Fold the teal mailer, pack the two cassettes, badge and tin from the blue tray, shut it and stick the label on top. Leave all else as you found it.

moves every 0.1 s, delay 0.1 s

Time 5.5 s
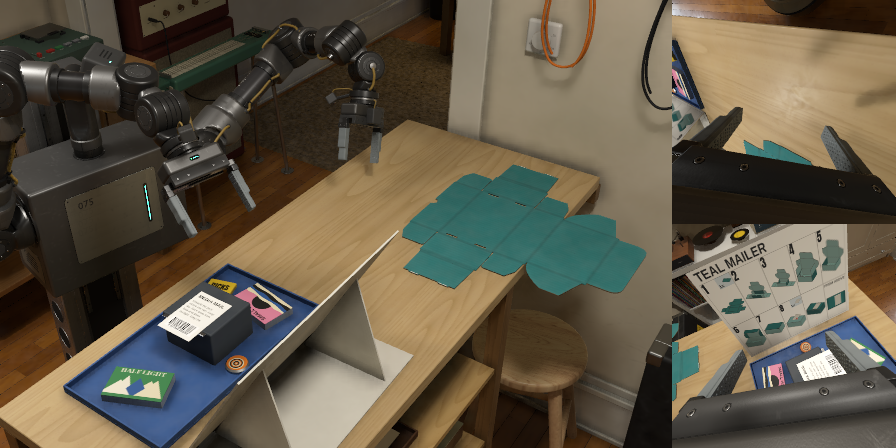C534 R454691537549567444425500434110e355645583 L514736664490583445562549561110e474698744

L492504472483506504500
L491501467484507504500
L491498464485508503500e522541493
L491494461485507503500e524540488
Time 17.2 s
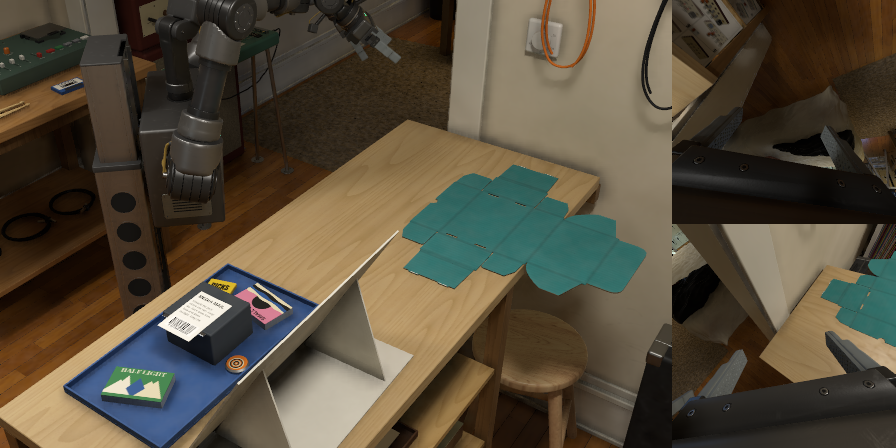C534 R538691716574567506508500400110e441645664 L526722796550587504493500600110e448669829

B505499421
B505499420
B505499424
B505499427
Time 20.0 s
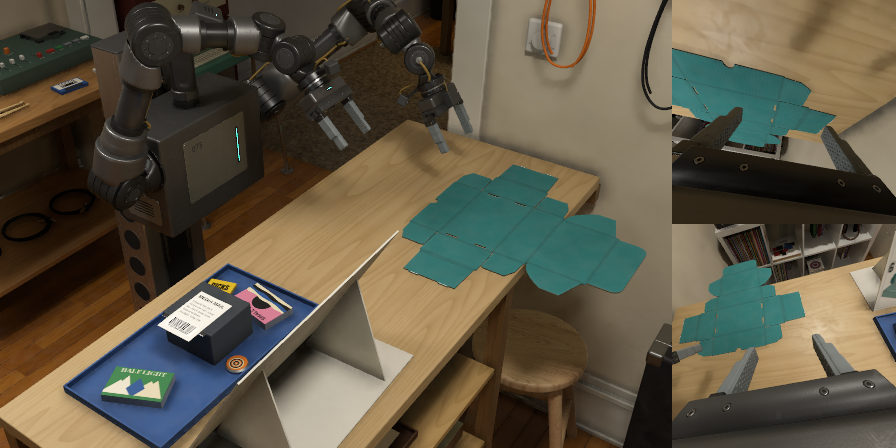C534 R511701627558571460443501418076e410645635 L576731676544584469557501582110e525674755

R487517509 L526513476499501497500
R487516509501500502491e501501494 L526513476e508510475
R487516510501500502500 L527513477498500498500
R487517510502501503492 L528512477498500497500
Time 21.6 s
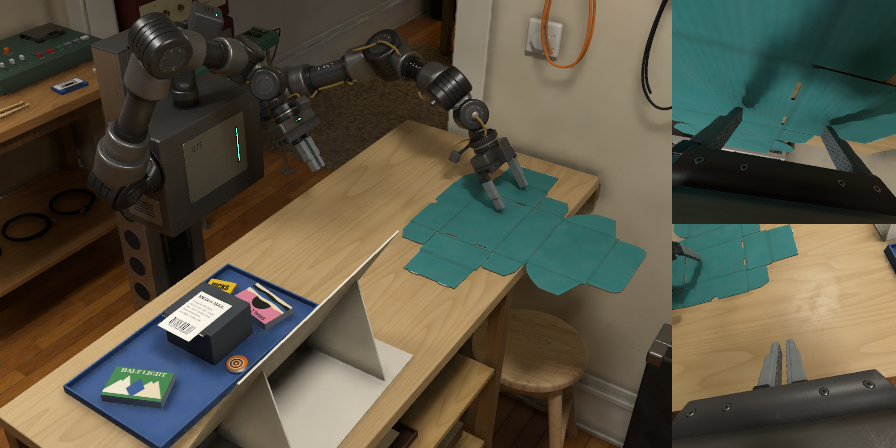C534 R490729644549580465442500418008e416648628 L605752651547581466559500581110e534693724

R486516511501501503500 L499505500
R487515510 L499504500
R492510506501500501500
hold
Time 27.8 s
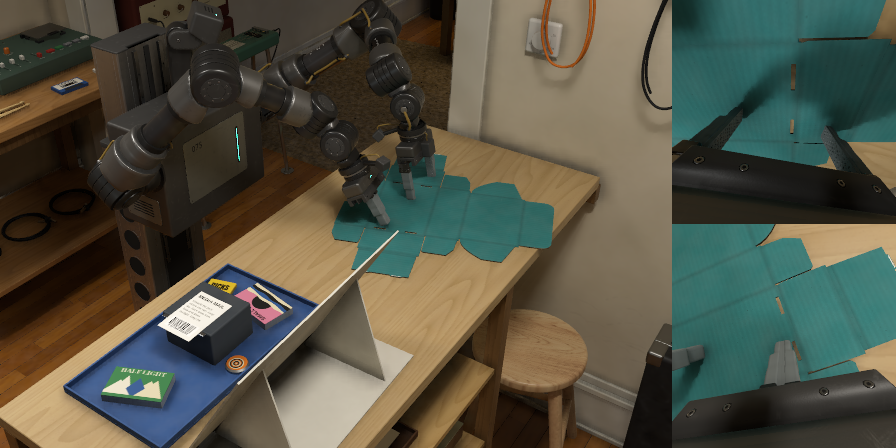C534 R528754628547586480460500408000e441664629 L552754668518598490549500587110e526676735

R482505505500504502500e497499491 L489503502501505501500
R478505507501506501500 L487503502501506502500
R476504508500507501500 L485503502501507502500
R474505509500507502500 L484503502501507502500
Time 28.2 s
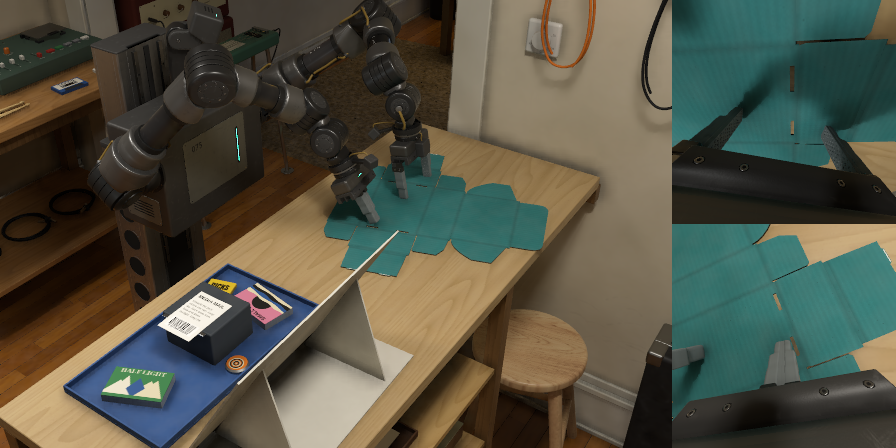C534 R521754630545586476453501412000e438662627 L548754668516598489555500583110e526676736

R473505509500507502500 L483503502501507502500
R472505509501507502500e494495501 L483503501501508502500
R472505509501507501500e496498496 L483503500501508502500
R473505509500507501500 L484503500501507502500
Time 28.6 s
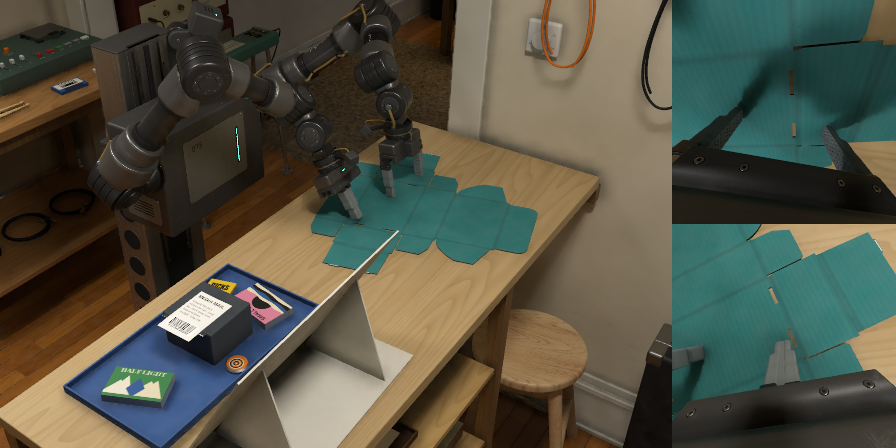C534 R511754634543586472445501417000e435659628 L541755669514598489564500577110e525675738

R474505510500507502500 L484504501501507502500e497496501
R473505510501507503500 L483504502501508501500
R473505510501507502500 L483505502501507501500
R475505509501507502500e498499502 L484505501502507502500
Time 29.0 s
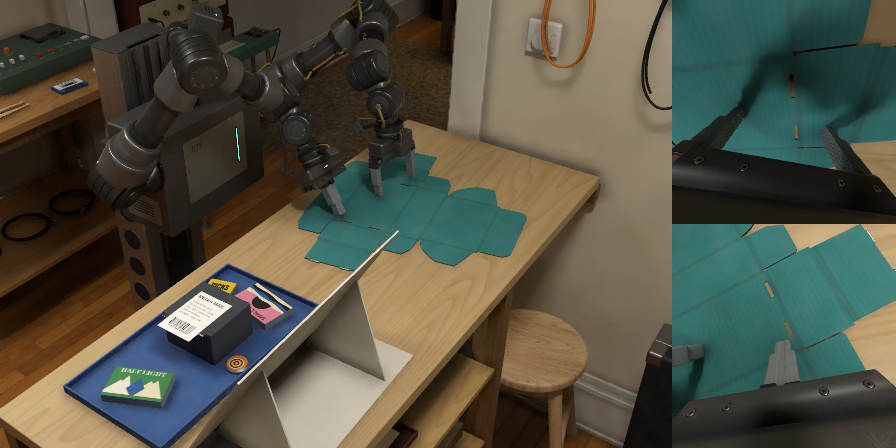C534 R501754638540586468437501423000e432656632 L535755670512599488571500571110e524673739

R479505508501506502500e502502497 L486504501502506502500
R483505507501505502500 L488504501501505501500
R486505505500504502500 L491504500501504500500
L494504501501503501500
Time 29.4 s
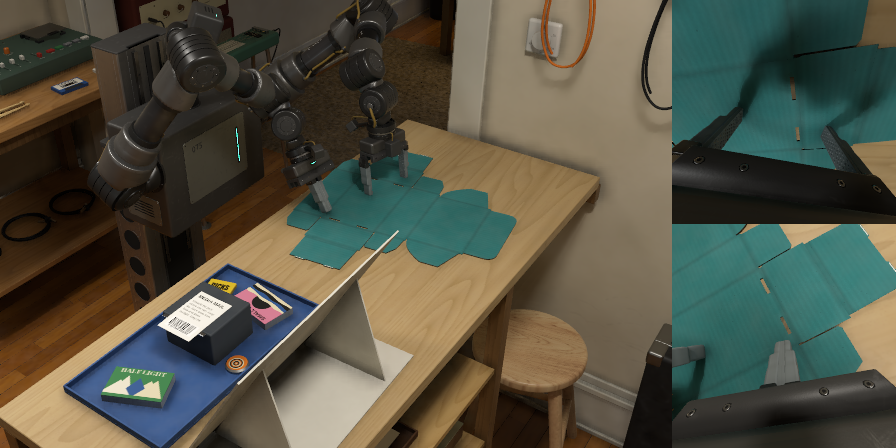C534 R494754641538586465431501427000e431656632 L530755671510599489575500566110e524673740

hold
R498505500
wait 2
R495505503501501502500 L498504500500502500500
R491505505501503502500 L496504500500503500500
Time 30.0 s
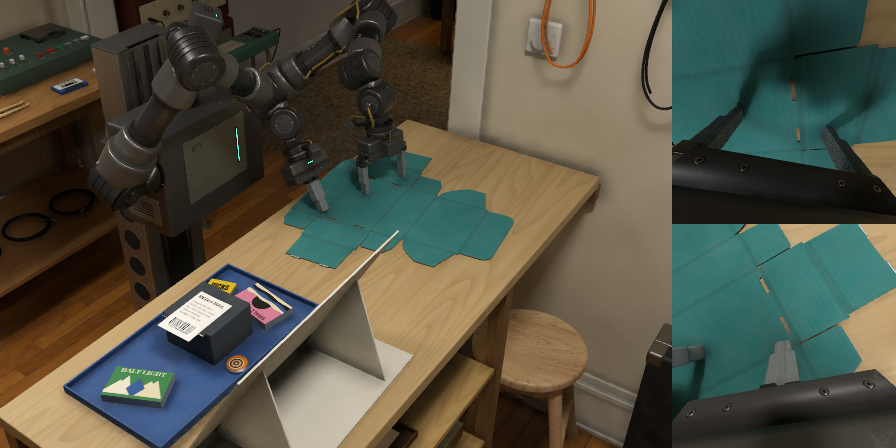C534 R494754642537586465431501428000e431656633 L530755671509599489576500565110e523673740

R489505507500504501500 L495504501501505500500
R488505508500504501500 L494504501501505500500
R488505509500505502500 L494503502501505500500
R488505509501505502500 L494503502500505500500
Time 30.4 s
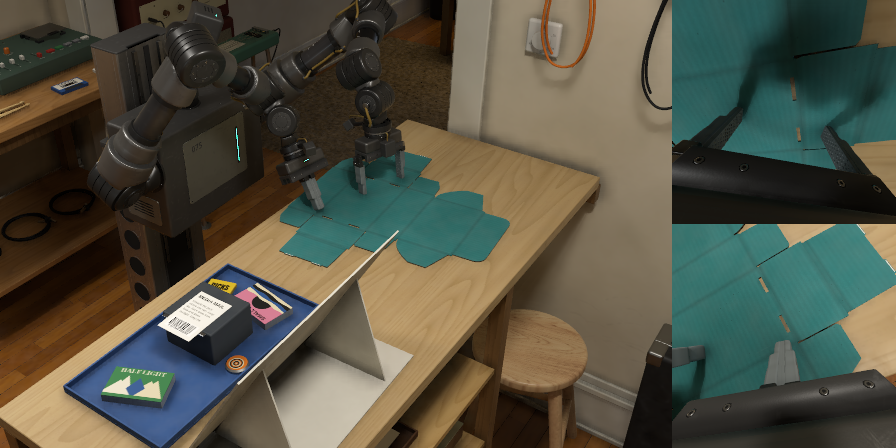C534 R490754644536586463427501432000e431655636 L528755671509599489580500561110e523672740

R488505510501505502500e503502504 L494503502500506500500
R488505509501505502500 L494504501501506500500
R488505509501504502500e507505500 L494504501501505501500
R489505508501504501500 L495504501501504500500
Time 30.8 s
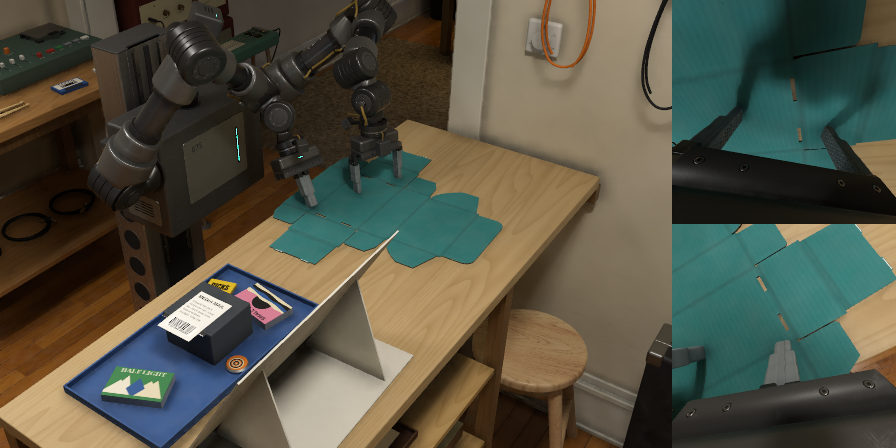C534 R486754647532586460422500437000e431655639 L525755672508599488584500554110e523672741

L497504500500503500500
R496505503 L498504500
R498505502501500502500
hold
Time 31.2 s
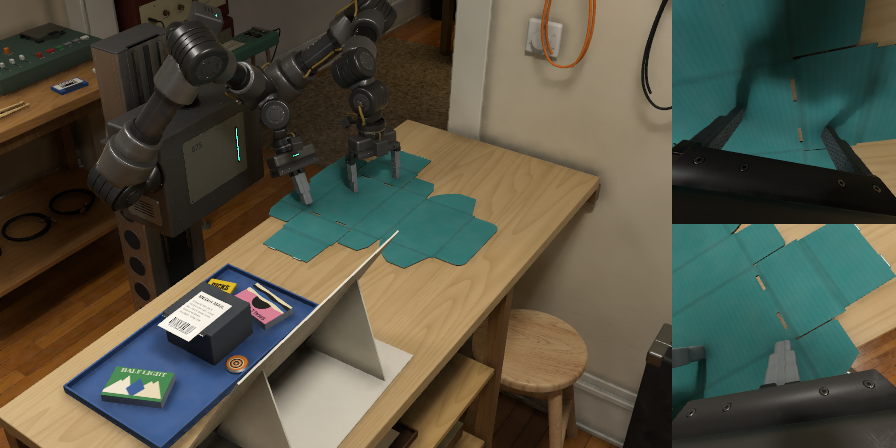C534 R484754649532586459420501440000e432656639 L524755672507599488586500552110e523672741

hold
R499494501 L500498500
R497485503501499502500 L500493499501499500500
R492485508501494501500 L505492498501493501500
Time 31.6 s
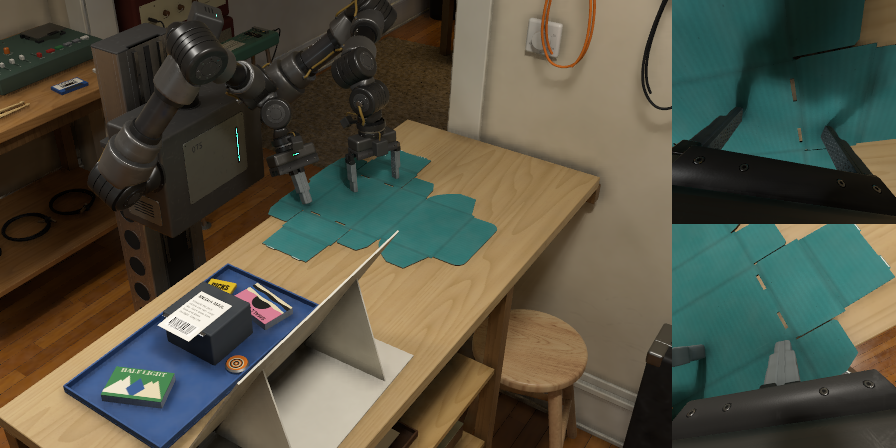C534 R484751649530586460420500439000e430654638 L524754672507599488585500552110e523672741

R484495515502489502500 L509494498503487502500
R481501518502486502500 L512499499504484503500
R481503520502486502500 L512501499504484503500
R481503520502486502500 L508504500502490502500
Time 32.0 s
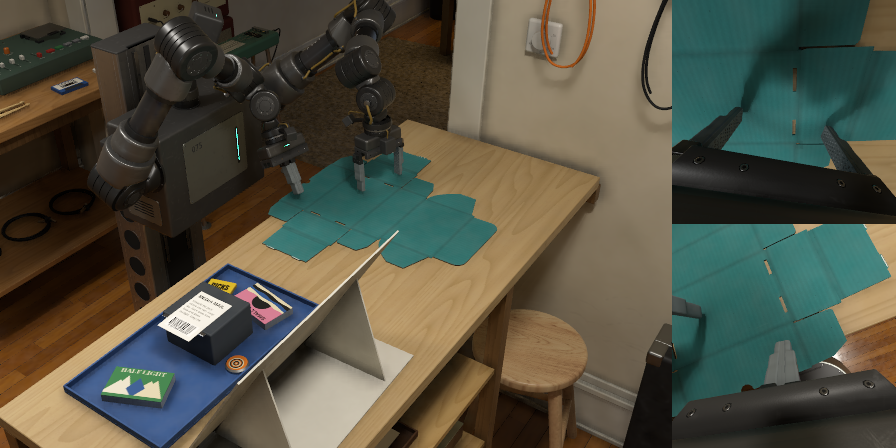C534 R477750656535588468432500427000e425652637 L528753671505600494573500568110e522672737

R481504521502486502500 L503506501
R481510517501491501500 L500508501
R483517512 L500508500
R491522506
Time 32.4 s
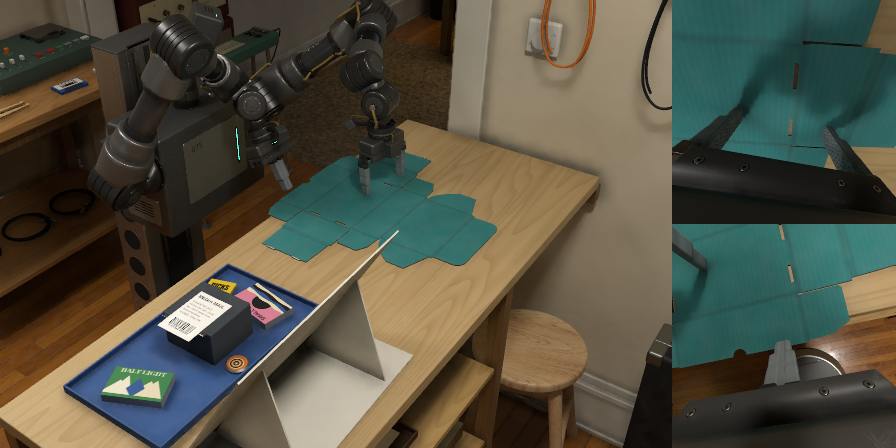C534 R470754663538589474442500418000e425652638 L529755671505600495571500570110e524673736

R500523501500500501500
R506516497
R507507496
hold
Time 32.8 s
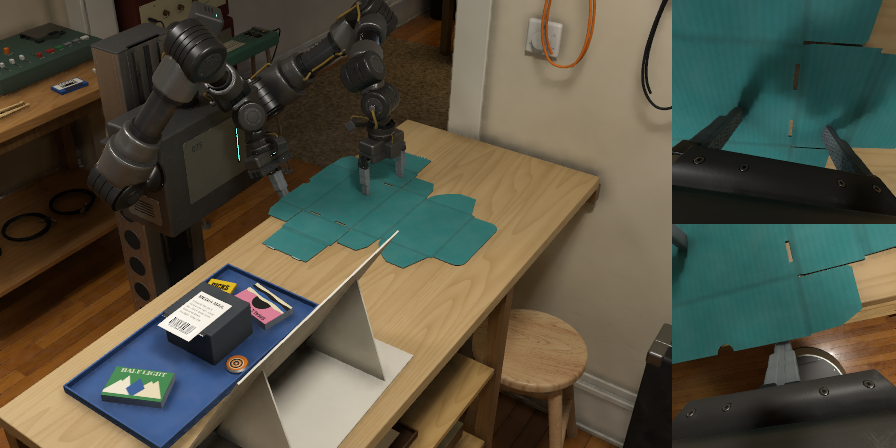C534 R471760663537589474442500418000e431655640 L529755671505600495571500570110e524673736

R502500499
hold
hold
R502500498
R503499497
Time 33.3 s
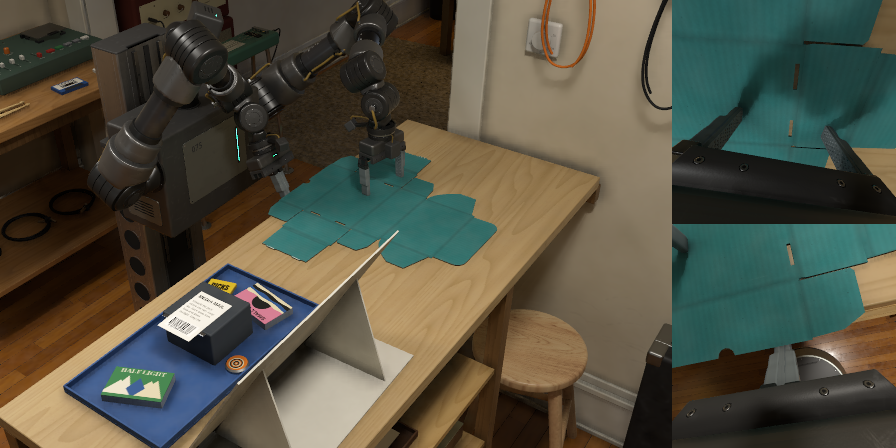C534 R471760663537589474442500418000e431655639 L529755671505600495571500570110e524673736

R503495498
R502491499 L500504500
R502488499
R503487499
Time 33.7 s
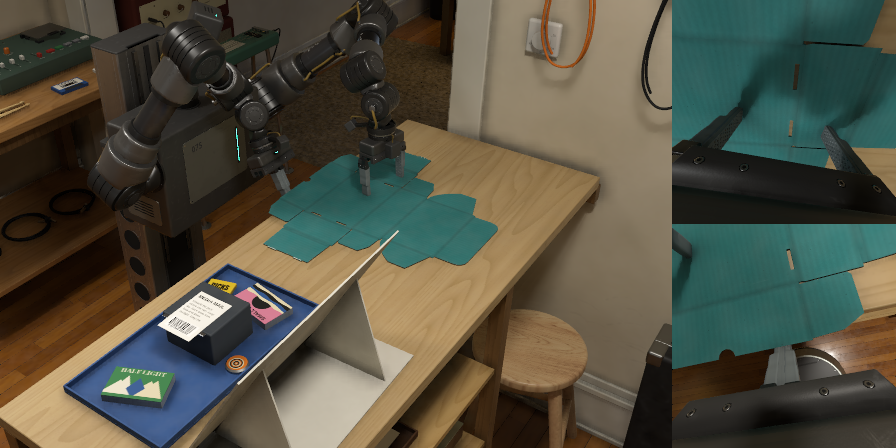C534 R472757662537589474442500418000e429654637 L529755671505600495571500571110e524673736

R505486498
R507485498 L500504500
R508485496 Le499498498
R510486495
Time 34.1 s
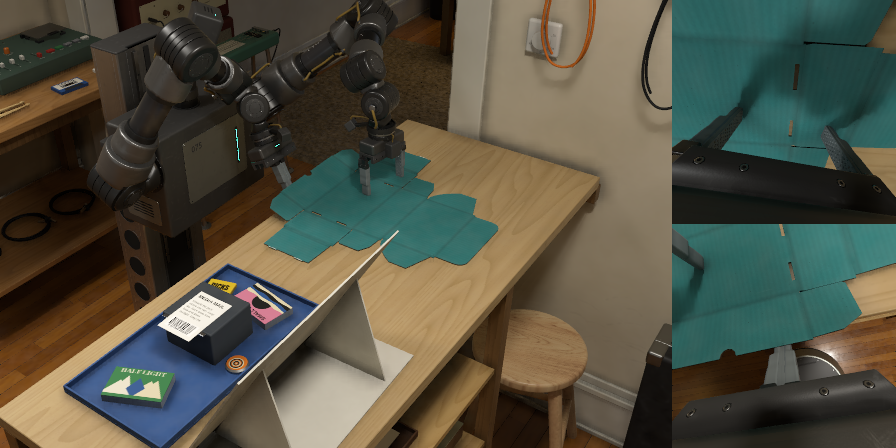C534 R473752661537589474442500418000e426652635 L529755671505600495570500571110e523673736

R511487494
R512488493e492497494
R513488492
R513489492
